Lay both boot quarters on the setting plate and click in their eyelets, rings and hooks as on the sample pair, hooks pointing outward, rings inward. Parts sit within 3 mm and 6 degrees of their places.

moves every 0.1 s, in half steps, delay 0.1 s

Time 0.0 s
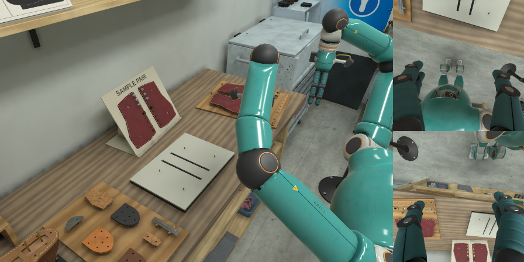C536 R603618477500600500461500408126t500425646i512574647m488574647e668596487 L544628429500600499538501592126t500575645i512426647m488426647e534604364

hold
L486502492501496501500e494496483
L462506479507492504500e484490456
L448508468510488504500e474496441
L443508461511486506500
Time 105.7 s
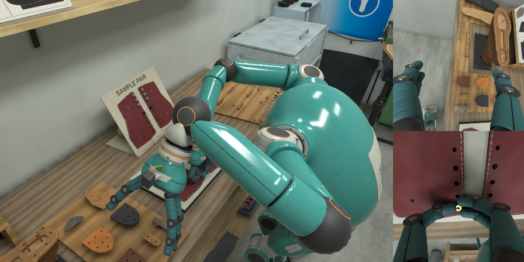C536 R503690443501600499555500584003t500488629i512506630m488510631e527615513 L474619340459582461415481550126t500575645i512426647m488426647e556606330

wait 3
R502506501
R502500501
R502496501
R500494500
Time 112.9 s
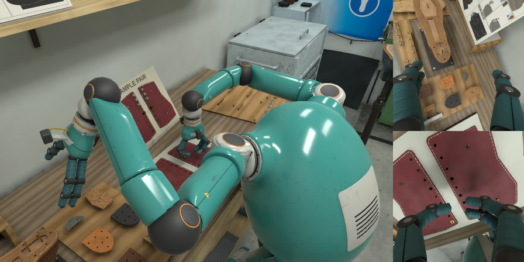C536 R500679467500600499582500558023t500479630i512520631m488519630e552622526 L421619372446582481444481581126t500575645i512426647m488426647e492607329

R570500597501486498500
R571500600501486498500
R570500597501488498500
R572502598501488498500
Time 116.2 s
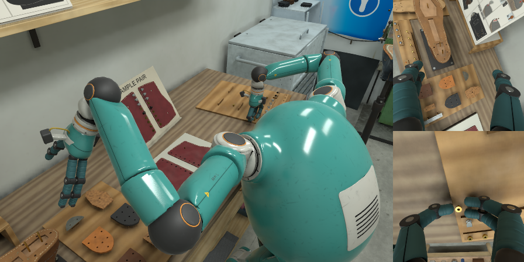C536 R568692544500600500555500584016t500483629i512516630m488516630e641622551 L421619372446582481444482580126t500575645i512426647m488426647e492606329

Ri500499501m500499501
Rt500501500i500499500
Rt500499500i500500501m500500501
Rt500500501i500499500m500499500
hold
Rt500504501i500496500m500496500
Rt500505500i500495500m500495500
Ri500495500m500495500
Rt500504500i500495500m500495500
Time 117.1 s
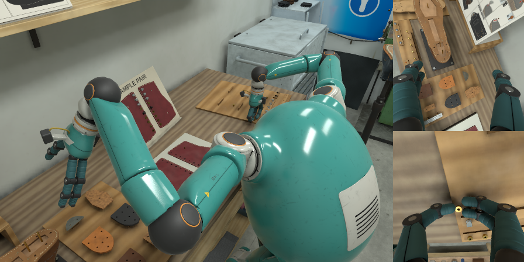C536 R568692544500600500555500584007t500487630i512512631m488512631e641622551 L421619372446582481444482580126t500575645i512426647m488426647e492606329

Rt500503500i500495500m500495500
Rt500499500i500495500m500499500
Rt500500499i500497499
R502498501t500502498i500500499m500498498
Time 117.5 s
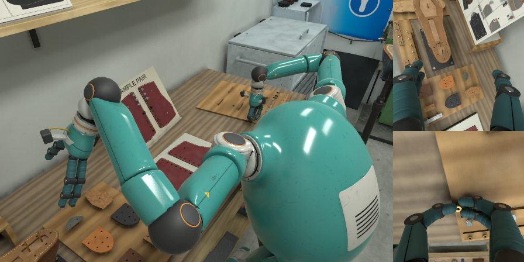C536 R568692544500600500555500584003t500488630i512507631m488510631e641622551 L421619372446582481444481580126t500575645i512426647m488426647e492606329

R502496501
R500490500i500500499m500497499
R498486499
R500484500
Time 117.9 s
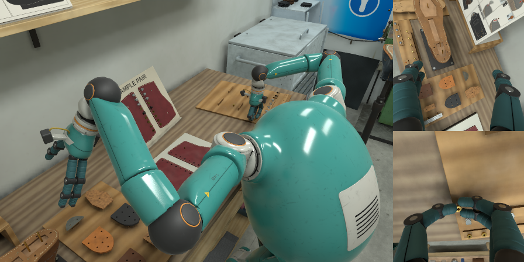C536 R568690544500600500555500584002t500489629i512507630m488510631e641621550 L421619372446582481444482580126t500575645i512426647m488426647e492606329

R500488500
R500494500
R500496500
R500498500
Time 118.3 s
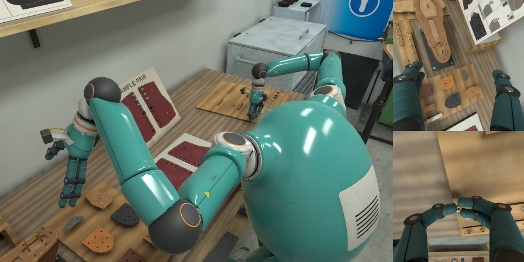C536 R568688544500600500555500584002t500489629i512507629m488510631e642620550 L421619372446582481444482580126t500575645i512426647m488426647e492606329

hold
hold
R500482500
R499462498
R488460490
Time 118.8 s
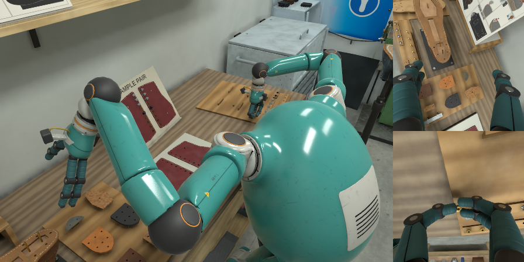C536 R568685544500600500555500584002t500489629i512507629m488510631e642619550 L421619372446582481444482581126t500575645i512426647m488426647e492606329

R473470478e473488509
R451482461
R431492443
R421498427
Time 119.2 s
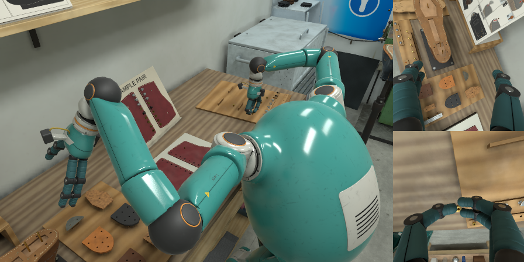C536 R562680539499600500555501584002t500489629i512507629m488510631e635618552 L421619372446582481444482580126t500575645i512426647m488426647e492606329

R416500416
R420502408e380512505
R426502404e379506494
R431500399
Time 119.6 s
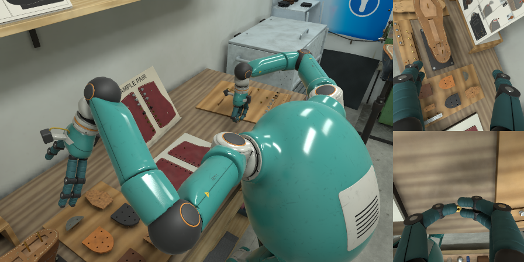C536 R545680521500600500555500584002t500489629i512507629m488510631e611622555 L421619372446582481444482580126t500575645i512426647m488426647e492606329

R436498396
R439500395
R439500395t500501500m500497497
R439500393
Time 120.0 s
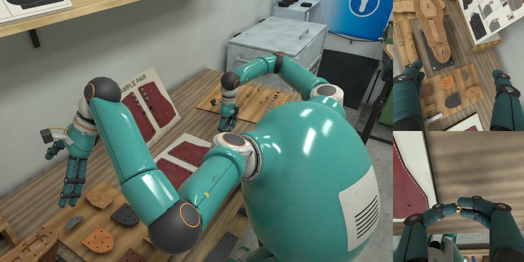C536 R530680499500600500555500584002t500489629i512507629m488510631e585623550 L421619372446582481444482580126t500575645i512426647m488426647e492606329

R439498393
R437498392e401492426
R441500396
R447508408
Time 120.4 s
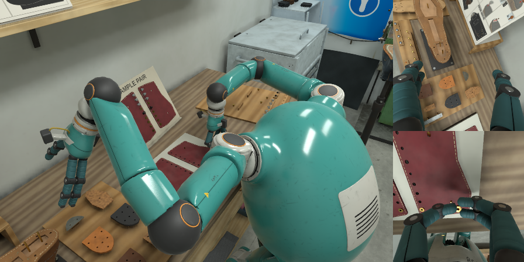C536 R516680476500600500555500584002t500489630i512507629m488510630e561623536 L421619372446582481444482580126t500575645i512426647m488426647e492607329

R458516428
R472524452
R483530472
R491528487
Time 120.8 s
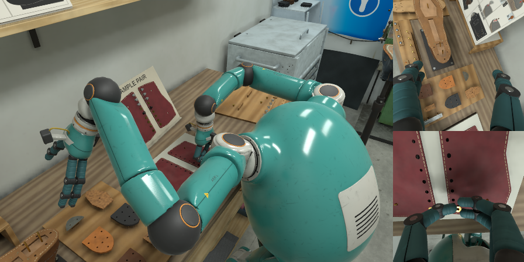C536 R507684459500600500555500584002t500489630i512507629m488510630e548625521 L421619372446582481444482580126t500575645i512426647m488426647e492607329

R497520497
R499512502
R501508502
hold
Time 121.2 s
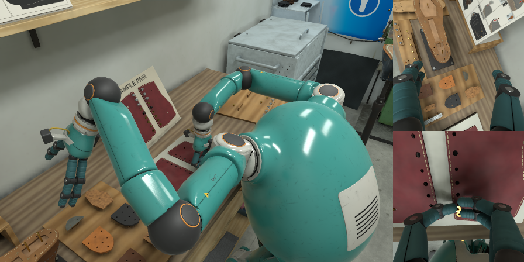C536 R506687458500600500555500584002t500489630i512507629m488510630e547627521 L421619372446582481444482581126t500575645i512426647m488426647e492607329

hold
hold
R499502502
R501504502
R501506502
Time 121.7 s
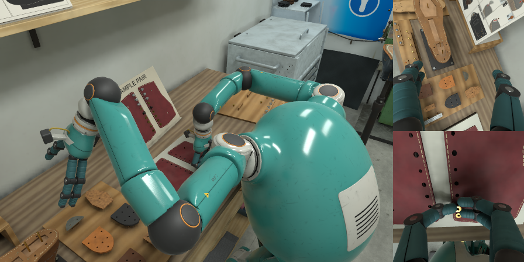C536 R506688458500600500555500584002t500489630i512507629m488510630e547627521 L421619372446582481444481580126t500575645i512426647m488426647e492607329

R500504500m500497499
R498504499
R500504500
hold
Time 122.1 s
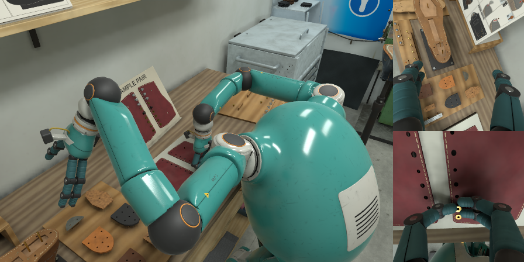C536 R506689459500600500555500584002t500489630i512507629m488509630e548628521 L421619372446582481444481580126t500575645i512426647m488426647e492607329

R500502500
hold
Rt500502499m500498500
hold
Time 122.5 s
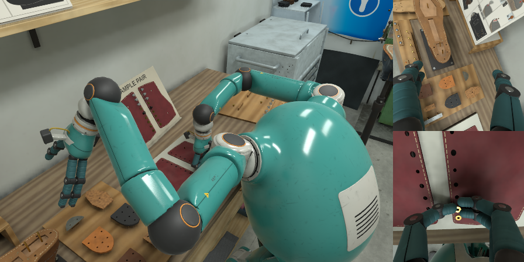C536 R506690459500600500555500584002t500489630i512507629m488509630e548628521 L421619372446582481444482580126t500575645i512426647m488426647e492607329

hold
R500502500m500498499
R500504500
Rt500501500m500499500
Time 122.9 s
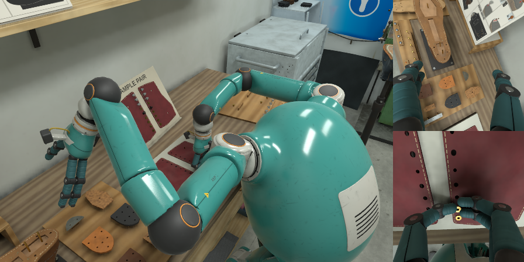C536 R506690459500600500555500584002t500489630i512507629m488509631e548628521 L421619372446582481444482580126t500575645i512426647m488426647e492607329

Rt500499500i500501500m500501500
Rt500497500i500503500m500503500
Rt500496500i500504500m500504500
Rt500495500i500505500m500505500
